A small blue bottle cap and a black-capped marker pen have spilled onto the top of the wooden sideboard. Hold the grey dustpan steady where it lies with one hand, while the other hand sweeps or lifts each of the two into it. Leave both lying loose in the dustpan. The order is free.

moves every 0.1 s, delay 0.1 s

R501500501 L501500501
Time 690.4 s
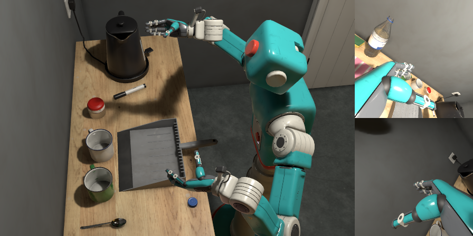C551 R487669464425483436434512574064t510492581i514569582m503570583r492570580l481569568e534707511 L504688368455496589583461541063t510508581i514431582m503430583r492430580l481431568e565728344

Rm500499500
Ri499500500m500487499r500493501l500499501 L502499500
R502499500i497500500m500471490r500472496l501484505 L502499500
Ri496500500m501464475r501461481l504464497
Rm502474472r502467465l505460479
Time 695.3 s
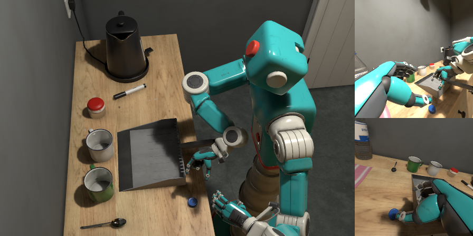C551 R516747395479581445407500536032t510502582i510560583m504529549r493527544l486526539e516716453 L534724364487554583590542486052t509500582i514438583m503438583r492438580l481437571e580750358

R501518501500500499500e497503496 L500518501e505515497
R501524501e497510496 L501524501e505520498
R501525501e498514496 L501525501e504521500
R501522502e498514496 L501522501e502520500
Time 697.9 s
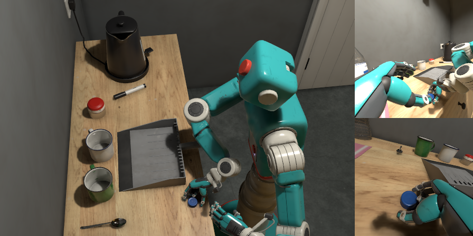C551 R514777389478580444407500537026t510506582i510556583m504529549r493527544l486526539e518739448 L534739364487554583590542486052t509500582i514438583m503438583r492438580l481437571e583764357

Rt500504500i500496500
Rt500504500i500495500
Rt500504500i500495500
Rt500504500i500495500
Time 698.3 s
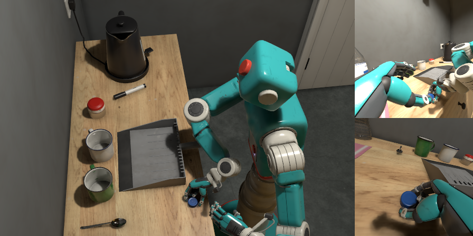C551 R514777389478580444407500537019t510511582i510550583m504529549r493527544l486526539e518739448 L534739364487554583590542486052t509500582i514438583m503438583r492438580l481437571e583764357

Rt500504500
Rt500504499i500494499m500500499r500500499
Rt500509498i501490498m500500498r500500498l500500499
hold
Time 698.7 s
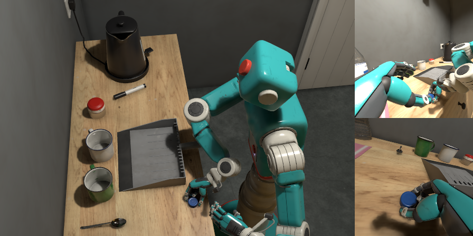C551 R514777389478580444407500537018t510511582i510549583m504529548r493527543l486526539e518739448 L533739364487554583590542486052t509500582i514438583m503438583r492438580l481437571e583764357

Rt500510498i501490498m500500498r500500498l501500498
Rt501507499i501493499m500500498r500500498
Rt501505500m500500498
Rm500500498r500500498l500500499
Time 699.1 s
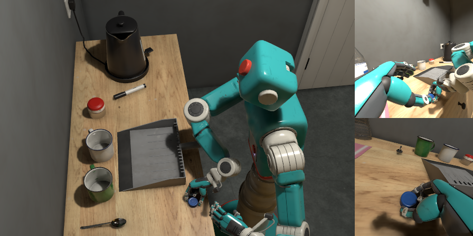C551 R514777389478580444407500537018t510511582i510549583m504529546r494527541l486526537e518739448 L534739364487554583590542486052t509500582i514438583m503438583r492438580l481437571e583764357

Ri500494499r500501499
R501498501t500507499
R501492502e500502502 L501499501500500501500
R501484503e500504504 L501499503
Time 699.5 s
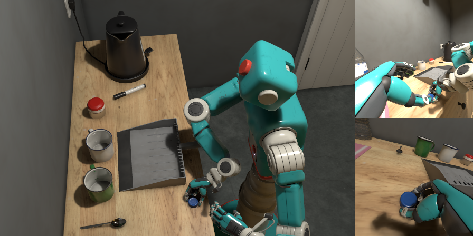C551 R514775389478580445407500537018t510511582i510549583m504529545r494527540l486526536e518739448 L533739364487554583589543486052t509500582i514438583m503438583r492438580l481437571e583764357

R498478507e497501508 L500500508499502502500
R494475511e493494513 L499501514497504504500
R488476516499498501500e490485519 L496503522496507508500
R484479521500497501500e488476524 L495504530495510510500
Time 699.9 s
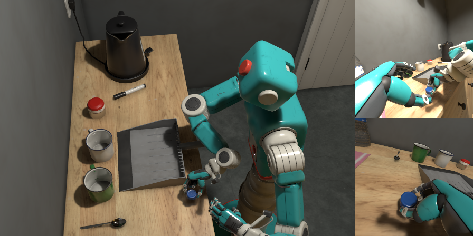C551 R511766393479580444407500536018t510511582i509549583m504529545r494527540l486526536e516737454 L532740370488556582585548479052t509500582i514438583m503438583r492438580l481437571e582765359

R481482524500497500500e489474529 L494504535494511512500
R480484525500497500500e492480533 L494504537493512512500
R479485525500497500500 L494505538493512513500
R479485524500497500500 L495506539493512513500
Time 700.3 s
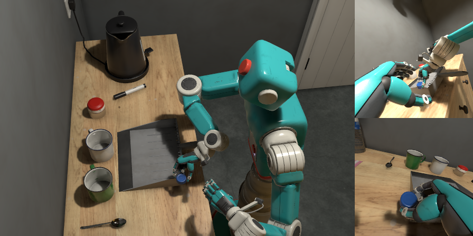C551 R502759403481580443405500531018t510511582i509549583m504529545r494527540l486526536e512728468 L529742385492562578571559461052t509500582i514438583m503438583r492438580l481437571e578769363

R479487522500497500500 L496507539493512513500
R478490520500496500500 L496508540493513513500
R477494518500496501500 L497511541493513512500
R476498517499497501500 L498514542493512512500
